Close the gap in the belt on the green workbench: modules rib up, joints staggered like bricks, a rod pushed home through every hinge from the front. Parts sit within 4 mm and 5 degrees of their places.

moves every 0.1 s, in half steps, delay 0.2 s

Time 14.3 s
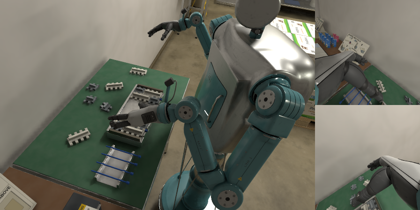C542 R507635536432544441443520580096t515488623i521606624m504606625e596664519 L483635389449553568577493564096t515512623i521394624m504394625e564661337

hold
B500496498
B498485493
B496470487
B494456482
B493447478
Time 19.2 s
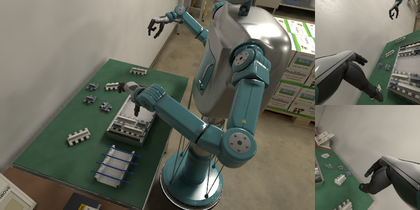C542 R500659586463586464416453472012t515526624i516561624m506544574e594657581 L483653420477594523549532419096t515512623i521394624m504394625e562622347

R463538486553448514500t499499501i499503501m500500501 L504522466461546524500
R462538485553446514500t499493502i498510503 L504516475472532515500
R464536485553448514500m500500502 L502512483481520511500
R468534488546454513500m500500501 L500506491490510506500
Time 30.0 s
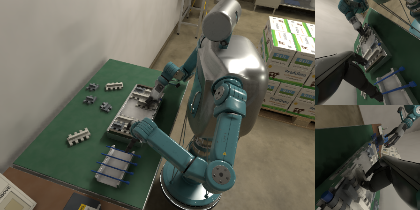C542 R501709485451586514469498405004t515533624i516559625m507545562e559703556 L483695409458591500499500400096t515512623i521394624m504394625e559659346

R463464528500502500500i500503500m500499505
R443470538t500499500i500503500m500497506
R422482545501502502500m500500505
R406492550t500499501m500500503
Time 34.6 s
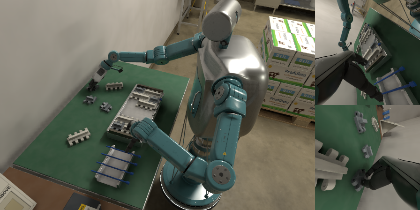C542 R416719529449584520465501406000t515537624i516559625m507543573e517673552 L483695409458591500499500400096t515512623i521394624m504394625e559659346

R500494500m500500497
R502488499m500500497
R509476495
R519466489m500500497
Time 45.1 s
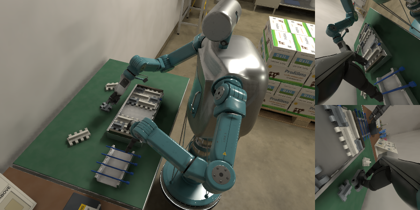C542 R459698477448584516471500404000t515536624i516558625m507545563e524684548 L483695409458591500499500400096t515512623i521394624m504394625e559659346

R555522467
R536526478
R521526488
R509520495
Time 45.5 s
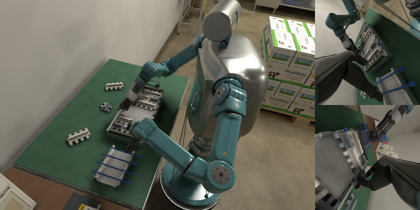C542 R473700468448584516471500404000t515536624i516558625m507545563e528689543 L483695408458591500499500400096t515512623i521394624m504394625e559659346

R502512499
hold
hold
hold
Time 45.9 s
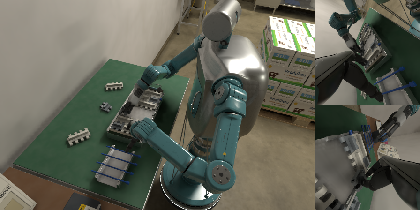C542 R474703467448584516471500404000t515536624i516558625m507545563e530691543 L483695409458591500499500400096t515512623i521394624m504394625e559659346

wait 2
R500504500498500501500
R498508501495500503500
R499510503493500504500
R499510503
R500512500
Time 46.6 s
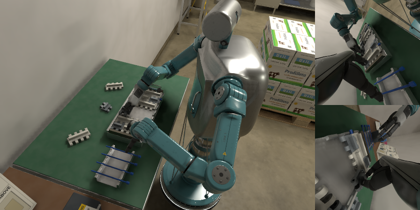C542 R474705468447584513471497404000t515536624i516558625m507545563e532692545 L483695409458591500499500400096t515512623i521394624m504394625e559659346

R502512499
R500512500
R500512500
R500512500
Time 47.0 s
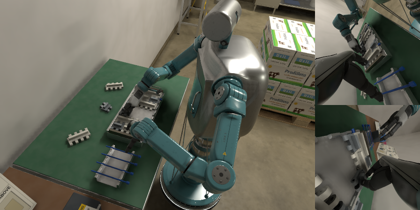C542 R474707467446583513471496404000t515536624i516558625m507545563e533693545 L483695409458591500499500400096t515512623i521394624m504394625e559659346

R500510500
R500508500
R500506500
hold
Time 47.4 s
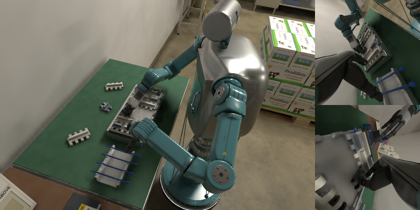C542 R474709468447584513471496404000t515536624i516558625m507545563e534693545 L483695409458591500499500400096t515512623i521394624m504394625e559659346

hold
Rt501508498i501491497
R500504500t500502500i500498500
R500502500t500499500i500501500
R500500500t500499500i500502500
R500496500t501498500
R498488501t501498500i500502500
R496474509498496501500t500495500i499505500m500500502
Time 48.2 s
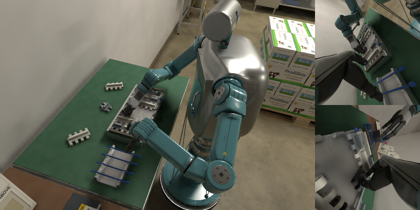C542 R474709467447584513471496404003t514535624i516560626m507545563e534693545 L483695409458591500499500400096t515512623i521394624m504394625e559659346

R490466524501494502500i499504500m500497504
R482468546500490500500t500496500m500499507
R475474566502484499500i500501500m500500504
R465488590502478499500m500500503 L500500500
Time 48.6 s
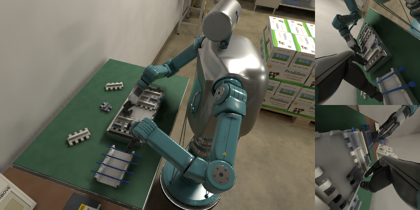C542 R473704471446583511474496404008t515530624i515564626m507543566e532692547 L483695409458591500499500400096t515512623i521394624m504394625e559659346

R461504604502476499500m499500502
R460514609502474499500
R458518610502474499500m500500502
R457520608502476499500m500500502
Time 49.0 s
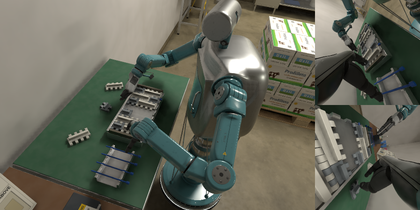C542 R466703490445583504490497401010t515529624i515565626m506543570e532685564 L483695409458591500499500400096t515512623i521394624m504394625e560659346

R457522608502476499500m500500502
R459522607500474500500m500500502
R461522606501474502500m500500502
R464522596503476501500
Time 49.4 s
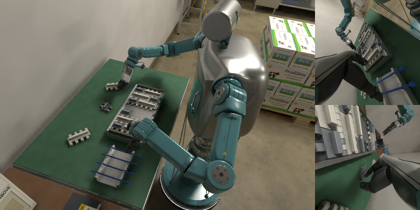C542 R457707513445584494508499400010t515529624i515565626m506543572e535677579 L483695408458591500499500400096t515512623i521394624m504394625e560659346

R469522581503480501500m500501502
R478518556502486499500
R485512536502492499500
R494506517
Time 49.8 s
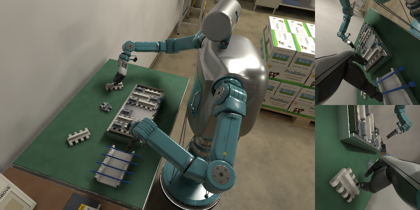C542 R450712532446583486524499403010t515529624i515565626m507543574e534673582 L483695408458591500499500400096t515512623i521394624m504394625e560659346

hold
hold
hold
hold
R500506500
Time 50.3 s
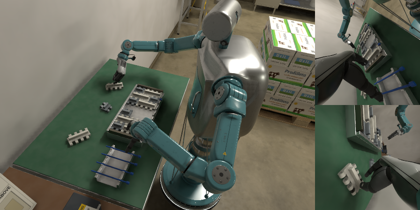C542 R449713535447584485526500403010t515529624i515565626m507544575e533672581 L483695408458591500499500400096t515512623i521394624m504394625e559659346

R501514502
R501524502
R500528500
R500524500
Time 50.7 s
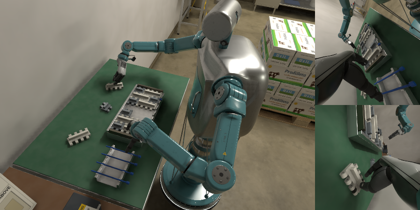C542 R449715535447584486526500403010t515529624i515565626m507544575e533673581 L483695408458591500499500400096t515512623i521394624m504394625e559659346

R500516500502500499500
R500508500
hold
hold
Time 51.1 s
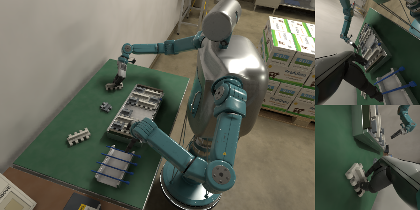C542 R449719535447584486526500403010t515529624i515565626m507544575e533674580 L483695409458591500499500400096t515512623i521394624m504394625e559659346

Rt500503500i500496500
Rt500505500i500494500
hold
Rt500505500i501494500
Rt500504500i501494500
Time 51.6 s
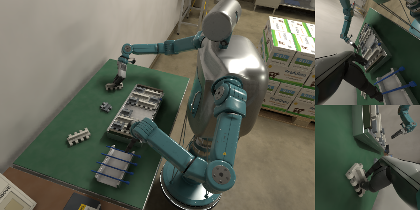C542 R449719535447584486526500403005t515532624i515561626m507544575e533674580 L483695408458591500499500400096t515512623i521394624m504394625e559659346

Rt500502500i501494500
Rt501504499i501495498m500500499
Rt501509497i501490496m500500497
R500500500t501514495i502487494
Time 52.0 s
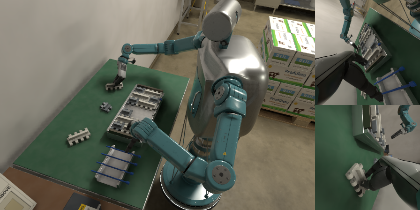C542 R449719535447584486526500403002t515534625i516558627m507544575e533674580 L483695408458591500499500400096t515512623i521394624m504394625e559659346

R500494500m500500497
R501486497t501514495i502487495m500500497
R508472489500502500500m500500497
R516460475500506500500m500500497
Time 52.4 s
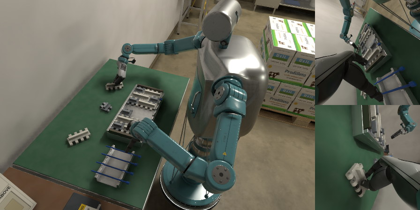C542 R449718535447584486526500403000t515535624i516557625m507544571e533674580 L483695408458591500499500400096t515512623i521394624m504394625e559659346

R525448459500512500500
R534438445498516501500m500500497
R542436431498518501500
R549440423500520500500
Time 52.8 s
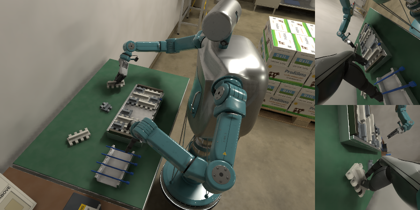C542 R453709529447584490520501402000t515535624i516557625m507544568e535673583 L483695409458591500499500400096t515512623i521394624m504394625e559659346

R554454415499522498500m500500497
R555466413497524499500
R558482406499524498500
R559492404499526498500m500501498
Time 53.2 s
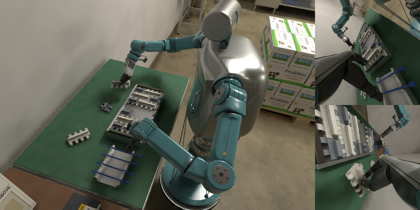C542 R463698513445584498504501400000t515535624i516557625m507544565e536672585 L483695408458591500499500400096t515512623i521394624m504394625e559659346

R559498401498526501500
R559502404498526501500
R553510414500524500500
R544516427500520500500
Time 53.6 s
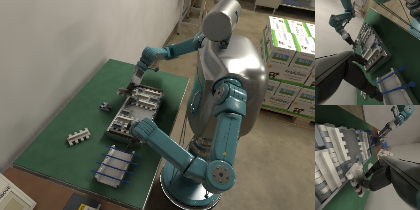C542 R475696492446584508486500401001t515535624i516557625m507545563e533679574 L483695408458591500499499400096t515512623i521394624m504394625e559659346

R532524446498514501500
R522528465498510501500
R512524484
R504518495
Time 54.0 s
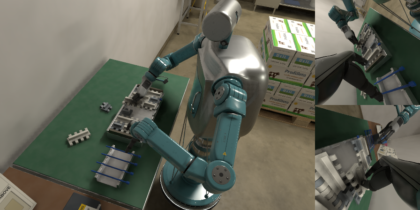C542 R484700479447584514473499404001t515535624i516557625m507545563e531687559 L483695408458591500499499400096t515512623i521394624m504394625e559659346

hold
hold
hold
hold
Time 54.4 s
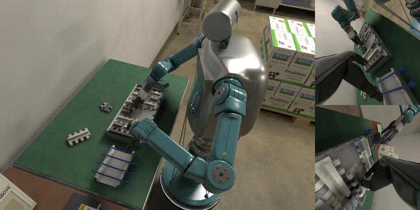C542 R485703478447584515472499404001t515535624i516557625m507545563e533689557 L483695408458591500499500400096t515512623i521394624m504394625e559659346

hold
R497502499500502500500
R497506499497502499500
R497510499496502500500
R498512501
R500512500498500501500
R500512500
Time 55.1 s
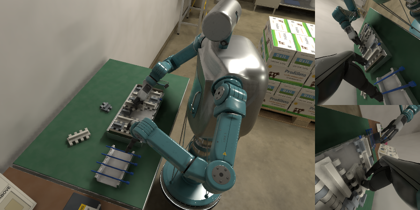C542 R484705477447584514470497405001t515535624i516557625m507545563e535690558 L483695408458591500499500400096t515512623i521394624m504394625e559659346

R500512500
R500512500
R500512500
R500508500
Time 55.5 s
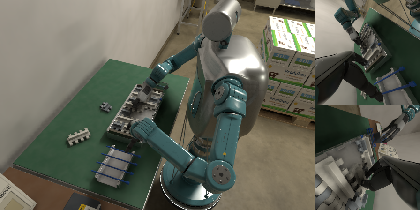C542 R484707477447584514470497405001t515535624i516557625m507545563e536691558 L483695408458591500499500400096t515512623i521394624m504394625e559659346

R498508501
hold
hold
hold
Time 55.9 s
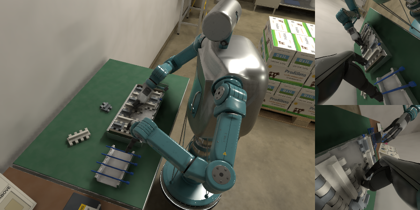C542 R484709477447584514470497405001t515535624i516557625m507545563e537692558 L483695408458591500499500400096t515512623i521394624m504394625e559659346

Li499500500m500507500
Li497500500m500533494
Li495500500m501556473
Li495500500m502552456
Lm502530459
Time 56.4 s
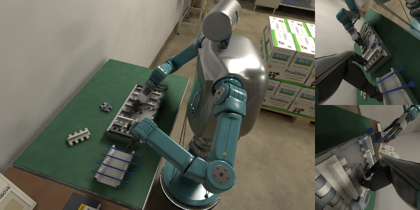C542 R484709477447584514470497405001t515535624i516557625m507545563e537692559 L483695408458591500499500400093t515512623i519394624m504414623e559659346

Lm501510476
hold
Rt502513496 Lm500501494
hold
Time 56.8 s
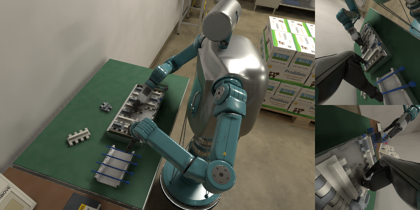C542 R484709477447584514470497405001t515535624i516557625m507545563e537692559 L483695408458591500499500400072t515512623i515395624m506456580e559659346

hold
hold
hold
R500502500t502512496i502488496 L489502504500498500500t500499500i500505501
Rt501505499i501495499 L475502509501494502500t500494502i500512502
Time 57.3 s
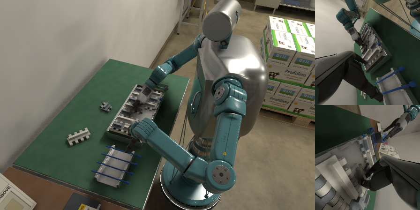C542 R484709477447584514470497405001t515535624i516557625m507545563e537692559 L483695408458591500499500400072t515512623i515395624m506457574e559659346

Rt500499500i500501500 L455506518499486503500t500489501i500517501
R500500500 L434508525498480505500t500485501i500514501
R498496501t500498500i500501500 L415512533498476505500t500488500i500512500
R498490501t500498500i499502500 L404516537498474505500t500490500i500512500
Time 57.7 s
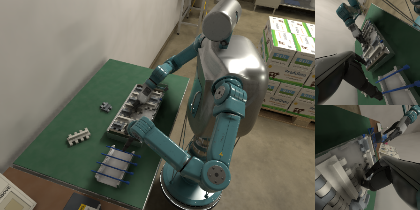C542 R484709477447584514470497405002t515534624i516558626m507545563e537692559 L478695410457590498504499400061t515507624i515406626m506457574e555663349

R499478507t500496500i499504500 L399520540498472508500t500489500i500511500
R501468518499498498500t500495500i499506499m500499505 L399524540498470508500t500488500i500512500
R500462541501494497500t501497500m500499504 L400528542498470508500t500489500i500512500
R498464563500492496500i500503500m500499508 L400530542498472508500t500490500i500511500
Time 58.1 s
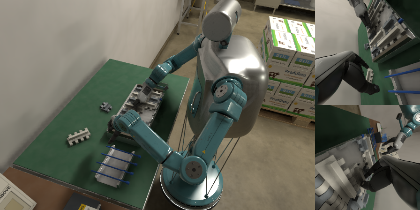C542 R484707478447584514470497405006t515532624i515560626m507545563e536691559 L459699418455589489523499403039t515493625i515421626m506457574e541672361

R498470583500490496500m499500504 L400534539498472508500t500491500i500506500
R500476598499488494500m499501504 L404536537498472508500t500490500i500504500
R500480607501486493500m500500502 L415534533498474508500t500498499i500505499
R498484608501486493500m500500502 L429530528498478505500t501486496i502517495m500500498
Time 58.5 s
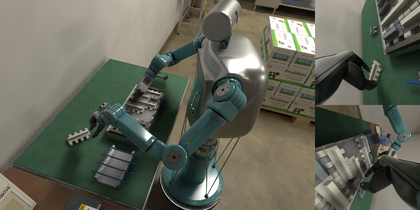C542 R484700490449585511476497403011t515529624i515565626m507544570e536685571 L438705426455586478542499409020t515480625i516433626m506457574e527676378

R498488608501486493500m500500502 L449524519498486505500t500497500i499500500m500500501
R498492608501486493500m500500502 L468516513498492505500t500492499i500505499m501500500
R499494610501486493500m500500502 L485508506t501485496i502511496m500500498
R500496607501488493500 L494502501501498502500t499501501i499495501m500500501
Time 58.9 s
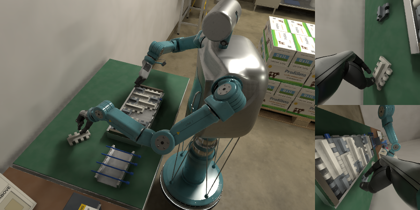C542 R484696513452588506486499401011t516529624i515565626m506544572e546672592 L422711432456585470556499417004t516469623i517444623m506457573e519676394

R499496594501490493500 Lm500500501
R500498578501490493500 Li498487503
R499500556500492496500
R500502537501494497500
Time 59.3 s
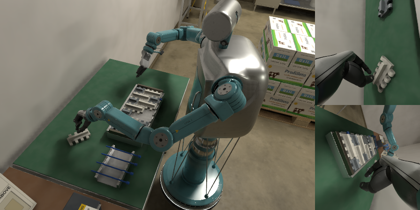C542 R485695535456590502495499400011t516529624i515565626m506544574e558657604 L420712432455584469557500418003t515467623i516441624m506457574e518675396

R501502518
hold
hold
hold
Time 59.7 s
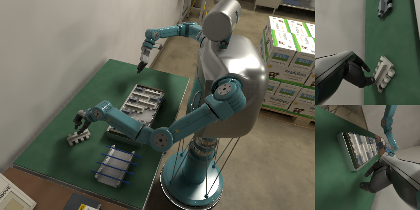C542 R485695544458591500499499400011t516529624i515565626m506544574e561653606 L420712432455584469557500418010t515471624i515436625m506457574e518676396

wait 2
L500508500
L502516499
L502526499497500499500
L499530498
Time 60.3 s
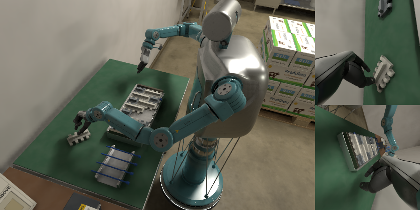C542 R485695544458591500499500400011t516529624i515565626m506544574e561653606 L421714432455584469557500418010t515471625i515435625m506457574e518676396

L499526498
L500518500
hold
hold
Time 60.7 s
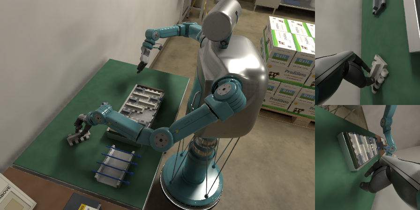C542 R485695544458591500499500400011t516529624i515565626m506544574e561653606 L420719432456584468558499418010t515471625i515435625m506457574e519677397

L500500500
hold
Lt501496500i500502500
Lt500494500i500504500
hold
Lt500495500i500504500
Lt500495500i500504500
